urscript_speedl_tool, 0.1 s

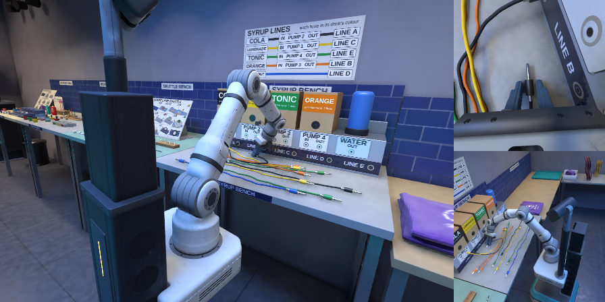R 166 331 1157, -36 86 35, 69 0 72, 23. Base. Camera 348, 1 27 96, 100 -4 0

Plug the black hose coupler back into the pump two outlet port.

speedl(in_tool([-0.006, 0.000, 0.000, 0.00, 0.00, 0.00]), a=5)
rq_move(254)
set_base([0.000, 0.000, 0.00])
